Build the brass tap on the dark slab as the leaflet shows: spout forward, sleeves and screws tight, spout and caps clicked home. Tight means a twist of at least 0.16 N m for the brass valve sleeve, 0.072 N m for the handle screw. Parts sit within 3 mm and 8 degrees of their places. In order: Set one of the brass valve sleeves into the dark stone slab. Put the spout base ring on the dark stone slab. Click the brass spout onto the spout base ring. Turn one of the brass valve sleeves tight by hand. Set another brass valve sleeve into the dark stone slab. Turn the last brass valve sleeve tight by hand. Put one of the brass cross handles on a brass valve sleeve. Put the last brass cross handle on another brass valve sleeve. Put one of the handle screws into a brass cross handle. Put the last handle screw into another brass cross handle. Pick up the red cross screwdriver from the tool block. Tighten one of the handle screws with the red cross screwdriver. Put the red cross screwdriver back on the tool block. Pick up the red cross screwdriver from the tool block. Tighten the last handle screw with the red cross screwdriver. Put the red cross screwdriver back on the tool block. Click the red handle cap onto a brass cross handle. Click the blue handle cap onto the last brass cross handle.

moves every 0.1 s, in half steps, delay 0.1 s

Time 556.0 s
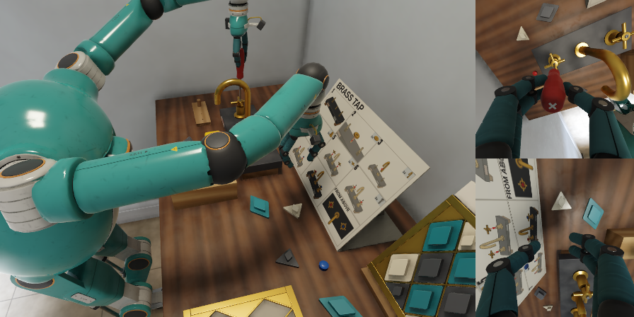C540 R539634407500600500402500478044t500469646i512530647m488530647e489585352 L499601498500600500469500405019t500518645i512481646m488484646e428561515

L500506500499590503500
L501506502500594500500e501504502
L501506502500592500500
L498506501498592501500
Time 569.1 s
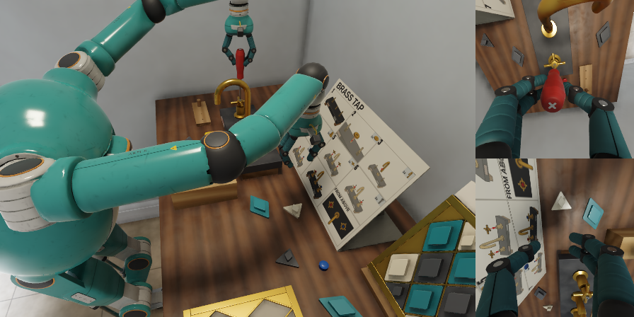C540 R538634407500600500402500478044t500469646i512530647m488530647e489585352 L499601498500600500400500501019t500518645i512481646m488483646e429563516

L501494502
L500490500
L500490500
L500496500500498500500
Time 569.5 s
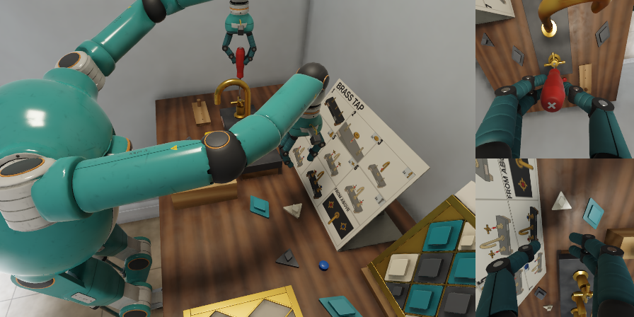C540 R539634407500600500402500478044t500469646i512530647m488530647e489585352 L499600498499600500400499501019t500518645i512481646m488483646e430562515

L500498500500478500500
L500500500500454500500
L500500500500428500500e496490498
L500500500500406500500
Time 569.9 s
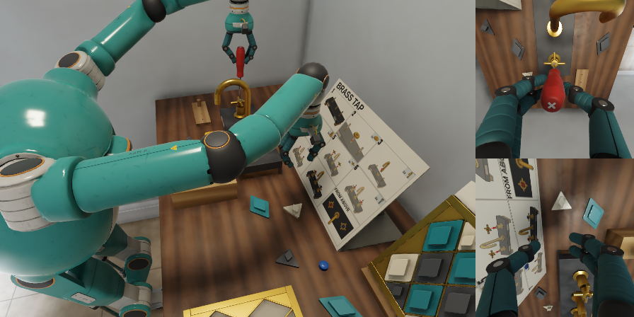C540 R539634407500600500402500478044t500469646i512530647m488530647e489585352 L499600498499600500405499468019t500518645i512481646m488483646e429561515

L499498498500398500500
L502500499500394500500
L502500499500394500500
L502500499500396500500e497488495
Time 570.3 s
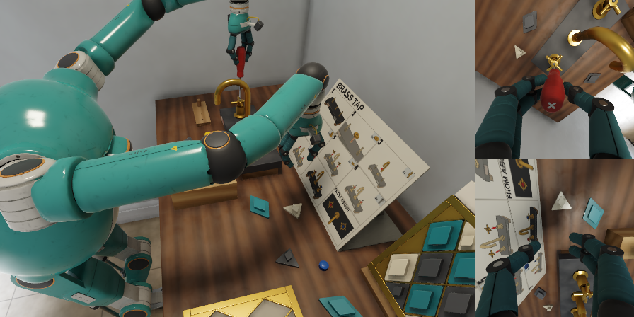C540 R539634407500600500402500478044t500469646i512530647m488530647e489585352 L499600498499600499456499410019t500518645i512481646m488483646e429561515

L502500499503396501500
L500500500503396501500
L500496500500396500500
L501502502500396500500
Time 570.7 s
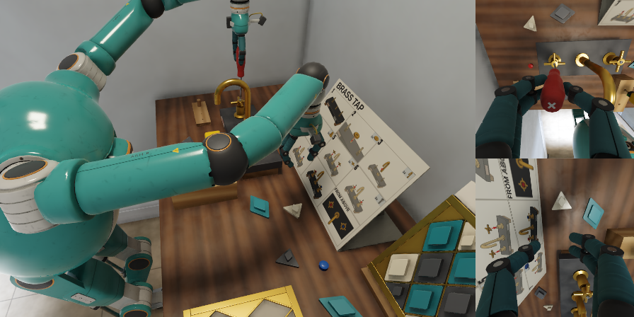C540 R539633407500600500402500478044t500469646i512530647m488530647e489585352 L499600498499600500532500405019t500518645i512481646m488483646e429559514

L503502501500394500500e498488497
L502500499502394499500
L499500498502394499500
L500504500501396502500i500512496m500503500
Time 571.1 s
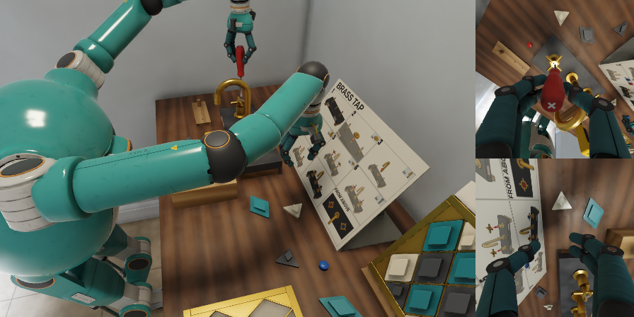C540 R539634407500600500402500478044t500469646i512530647m488530647e489585352 L499600498500600500590500457019t500518645i512481646m488483646e428557513

L500498500500396500500
L499500498500396500500e495488496
L498500501500396500500
L498500501500394500500
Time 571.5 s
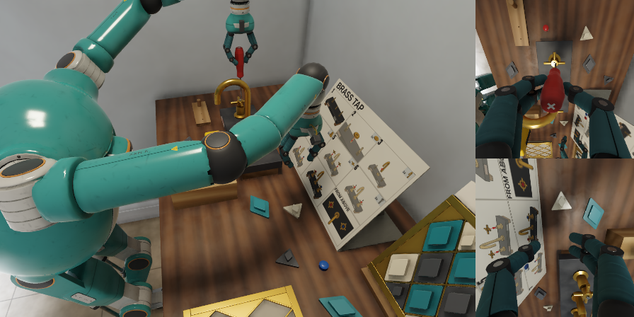C540 R539634407500600500402500478044t500469646i512530647m488530647e489585352 L499600498499600500594501534019t500518645i512481646m488483647e428555513

L500500500500396500500
L500500500501396502500
L500498500501396502500e498486492
L500498500502394499500
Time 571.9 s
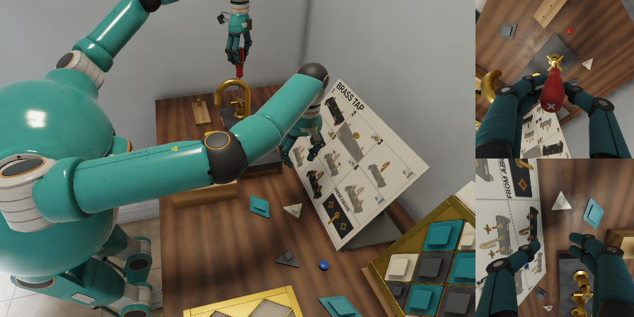C540 R539634407500600500402500478044t500469646i512530647m488530647e489585352 L499600498499600500542501591019t500518645i512481646m488483647e427553512

L500498500502396499500
L499500503500396500500
L500500500500396500500
L500502500500398500500e498486492
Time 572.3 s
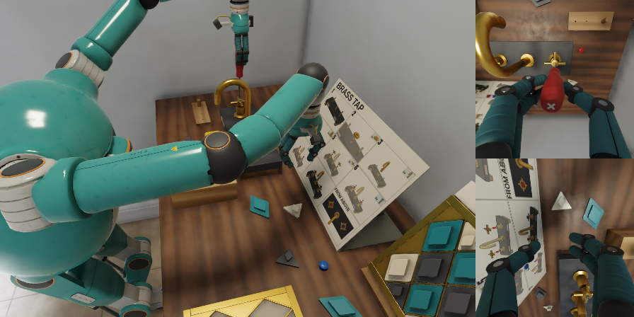C540 R539634407500600500402500478044t500469646i512530647m488530647e489585352 L499600498500600500465500594019t500518645i512481646m488483647e427551511

L499500498500418500500
L498498501500442500500
L500500500500468500500
hold
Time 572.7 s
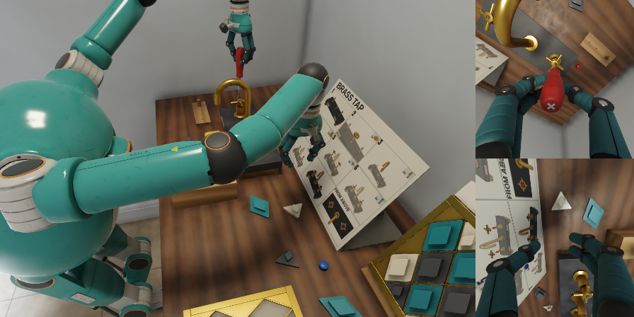C540 R539634407500600500402500478044t500469646i512530647m488530647e489585352 L499600498500600500427500568019t500518645i512481646m488483647e426549510

L500500500500498500500
hold
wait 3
L502498499
L503496501
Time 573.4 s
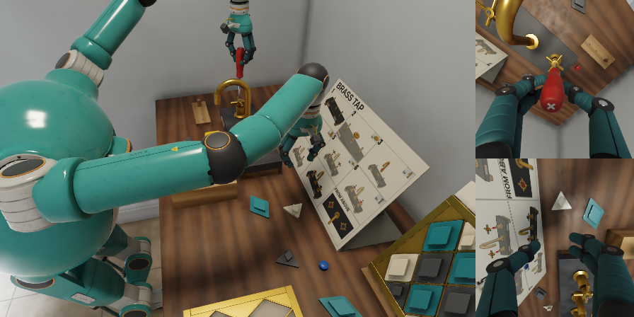C540 R539634407500600500402500478044t500469646i512530647m488530647e489585352 L499600498500600500426500567019t500518645i512481646m488483647e426549510

L503498501
L502500499
L502500499m500504498
L503500501
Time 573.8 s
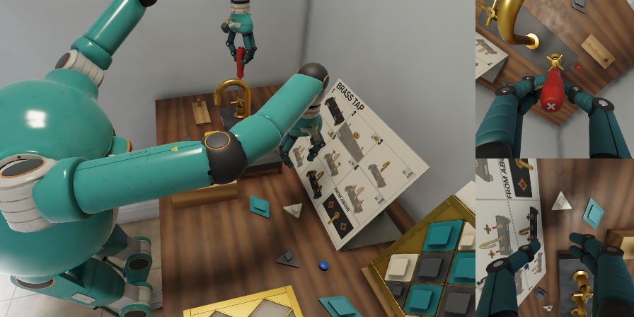C540 R539634407500600500402500478044t500469646i512530647m488530647e489585352 L500600498500600500426500568019t500518645i512481646m488483647e427549509

L503500501
hold
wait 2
L498500501
hold
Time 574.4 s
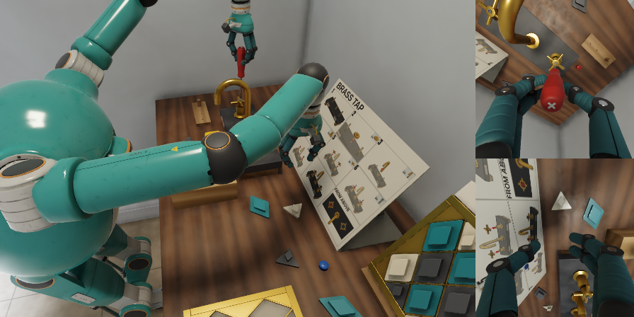C540 R539634407500600500402500478044t500469646i512530647m488530647e489585352 L500600498500600500426500568019t500518645i512481646m488483646e427549509

L497500502
hold
hold
L499502498
L501504497
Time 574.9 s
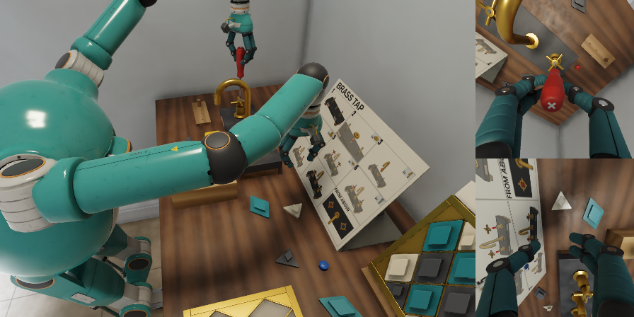C540 R539634407500600500402500478044t500469646i512530647m488530647e489585352 L500600498500600500426500568019t500518645i512481646m488483646e426549510

L502506499
L500506500
L500506500
L500506500
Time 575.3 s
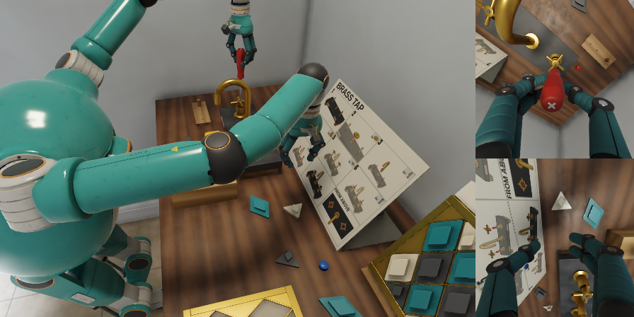C540 R539634407500600500402500478044t500469646i512530647m488530647e489585352 L500601498500600500426500568019t500518645i512481646m488483646e427550510

L500506500
L498508501
hold
hold
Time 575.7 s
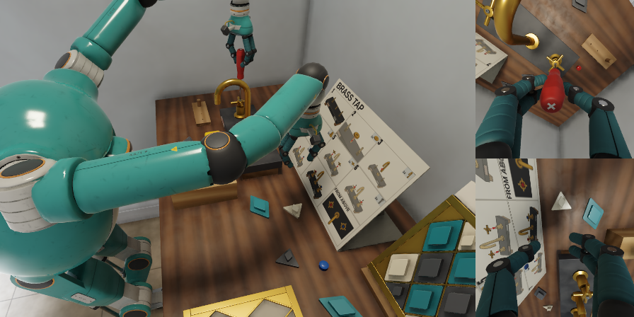C540 R538634407500600500402500478044t500469646i512530647m488530647e489585352 L500601498500600500426500568019t500518645i512481646m488484646e426550510

hold
L501506502501522502500
L501506502501548502500
L501506502498574501500
L499506503498596501500
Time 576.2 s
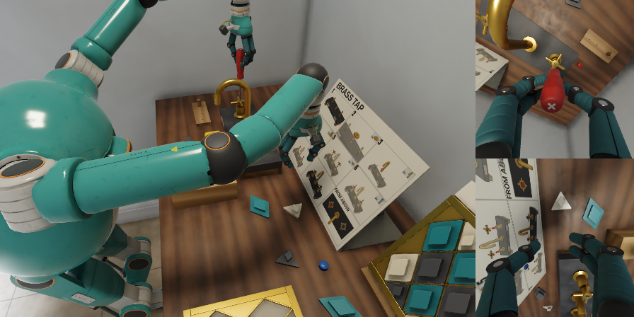C540 R539634407500600500402500478044t500469646i512530647m488530647e489585352 L500601498500600500445500583019t500518645i512481646m488484646e427551511

L498506504500606500500e499508505
L498506501500608500500
L498506501500606500500
L498506501500606500500
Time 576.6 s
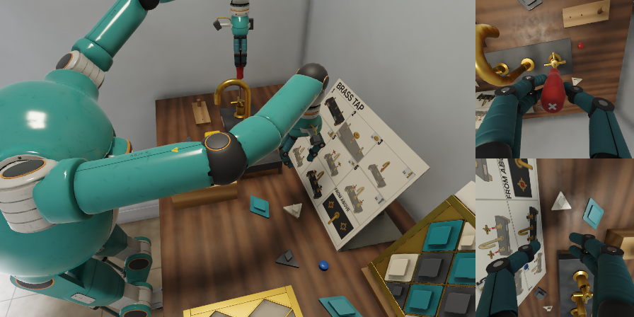C540 R538634407500600500402500478044t500469646i512530647m488530647e489585352 L500601498500600500519500598019t500518645i512481646m488484646e427553512

L498506501500608500500
L498506501500606500500e500508504
L498506501500584500500
L498506501500560500500
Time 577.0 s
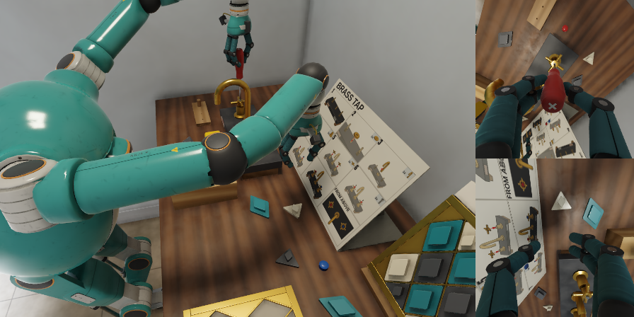C540 R538634407500600500402500478044t500469646i512530647m488530647e489586352 L499601498500600500582500557019t500518645i512481646m488484646e427555513

L498506501501534502500
L499506503501512502500
hold
hold
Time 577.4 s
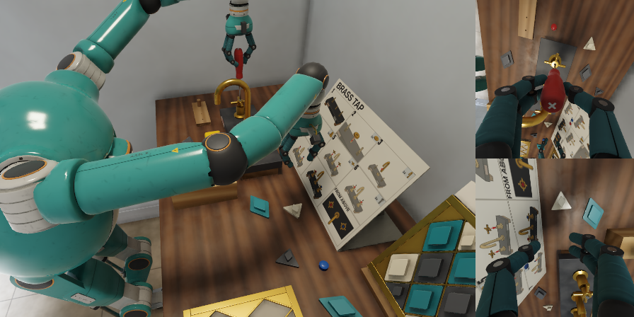C540 R539634407500600500402500478044t500469646i512530647m488530647e489585352 L499601498499600500592500538019t500518645i512481646m488484646e427555513

L500506500498546501500t500491497i500510497m500502500
L500508500498592501500t500492498i500509497m500501500
L501510502500608500500t500493498i500508498e501508506
L499510503500608500500t500494498i500508498
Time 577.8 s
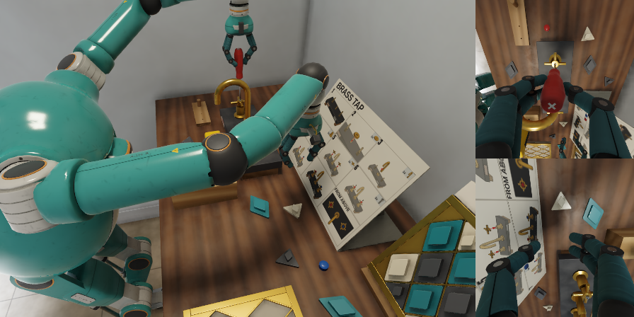C540 R538634407500600500402500478044t500469646i512530647m488530647e489585352 L499601498499600500600501496019t500518645i512481646m488483646e428557514

L499512503498610501500i500507498
L499512503498610501500t500495499m500501500
L501510502500610500500e502510503
L501512502500604500500i500507499
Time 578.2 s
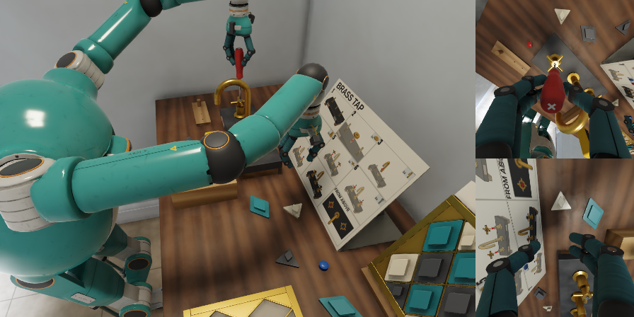C540 R538634407500600500402500478044t500469646i512530647m488530647e489585352 L499602498500600500566500425019t500518645i512481646m488483647e428558515

L501510502498564501500i500506499
L500502500498522501500
hold
Lt500496499
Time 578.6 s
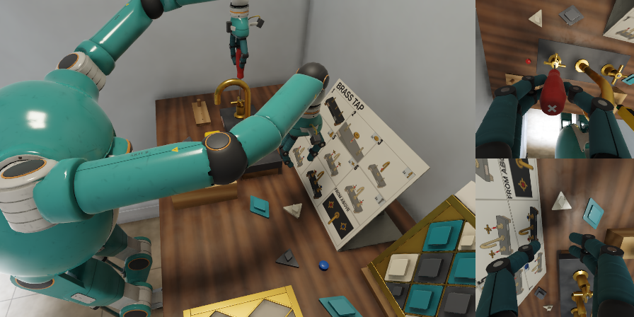C540 R539634407500600500402500478044t500469646i512530647m488530647e489585352 L499603498499600500532500405019t500518645i512481646m488483647e428560515

Lt500493498i500509498m500503500
Lt500485494i500515495m500509497
Lt500476488i500522491m500516493
Lt500474486i500524490m500517492
Li500525490
Lm500516494
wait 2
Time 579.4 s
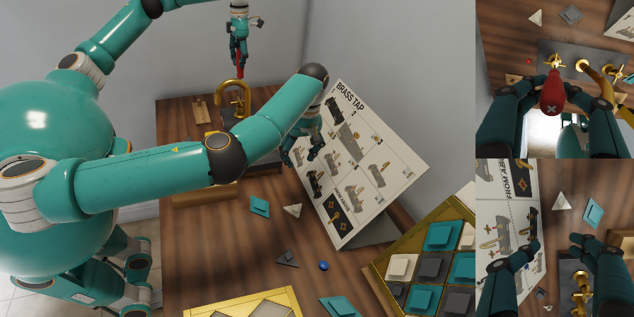C540 R539634407500600500402500478044t500469646i512530647m488530647e489585352 L499603498499600500532500405016t500516644i512481646m488486646e428560515

L500502500
L501504502
L500506500
L500508500500500500500
L500512500
L500514500
L500518500
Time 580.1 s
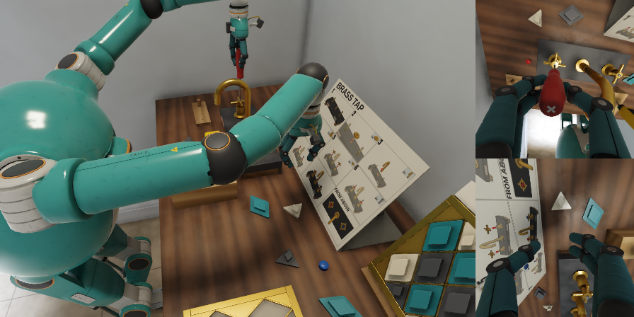C540 R538634407500600500402500478044t500469646i512530647m488530647e489585352 L499603498500600500532500405016t500516644i512481646m488485646e428560515

L500520500
L499522503
L500524504i500522492m500518492
L500526504
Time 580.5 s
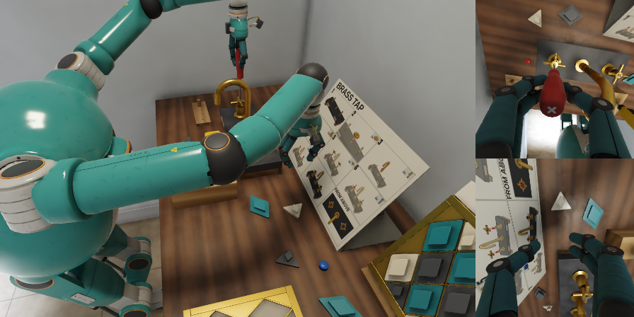C540 R538634407500600500402500478044t500469646i512530647m488530647e489585352 L499603498501600500532500405015t500516644i512481646m488486646e428560515

hold
hold
L501526502499546503500
L501526502499592503500e502510503
L500526504499608503500
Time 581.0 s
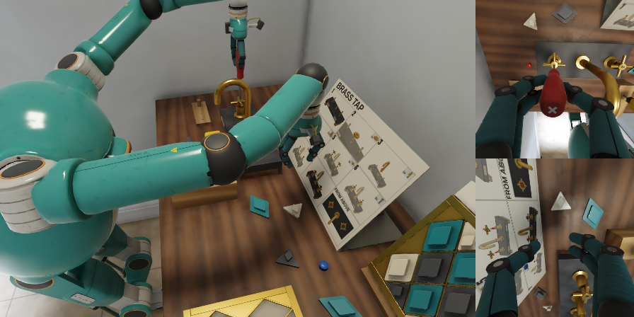C540 R538634407500600500402500478044t500469646i512530647m488530647e489585352 L499603497501600500499500400015t500516644i512481645m488486645e428560516

L500526504500602504500
L500526504500564504500
hold
hold
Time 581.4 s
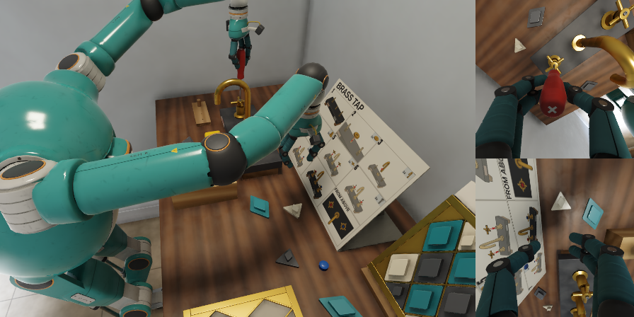C540 R538634407500600500402500478044t500469646i512530647m488530647e489585352 L499603497501600500453500412015t500516644i512481645m488486645e428561516

hold
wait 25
L500526504499502503500
L500526504499504503500
L500526504500504504500
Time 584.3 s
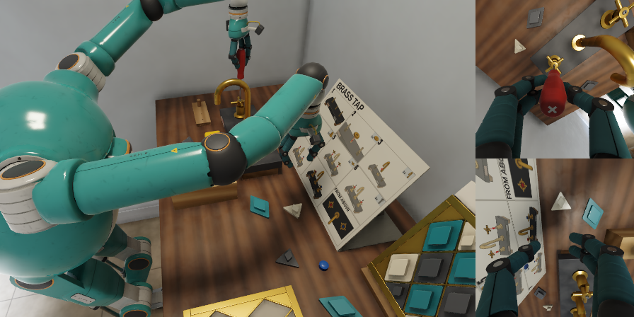C540 R538634407500600500402500478044t500469646i512530647m488530647e489585352 L499603498501600500452500412015t500516644i512481645m488486645e428562516

L500526504500506504500
L500526504500508504500
L500526504500506504500
L500526504500506504500
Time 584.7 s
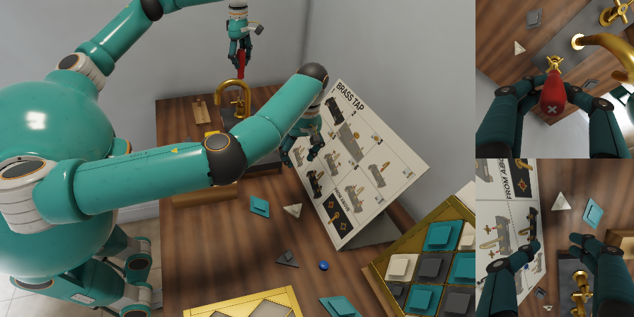C540 R538634407500600500402500478044t500469646i512530647m488530647e489585352 L499603498501600500448500415015t500516644i512481645m488486645e428562516

L500526504500508504500
L500526504500508504500
L500526504499506503500
L500524504499506503500
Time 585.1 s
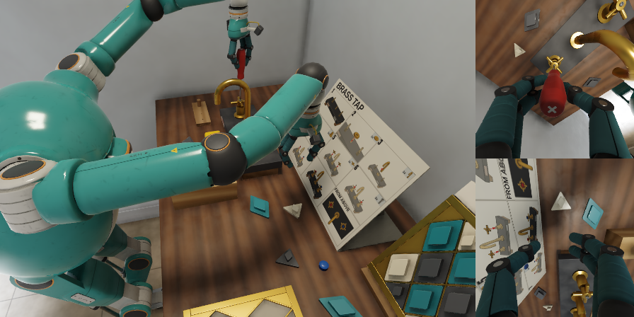C540 R538634407500600500402500478044t500469646i512530647m488530647e489585352 L499603498501600500443500418015t500516644i512481645m488486645e428562516

L499524505500506504500
L500526504500506504500
L502526503500506504500
L500526504500506504500
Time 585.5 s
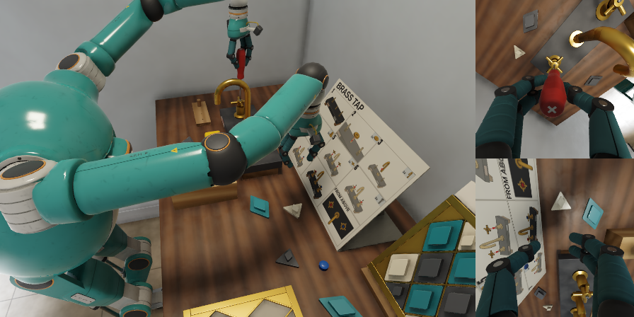C540 R538634407500600500402500478044t500469646i512530647m488530647e489585352 L499603498501600500440500420015t500516644i512481646m488486645e428562516

hold
hold
hold
hold
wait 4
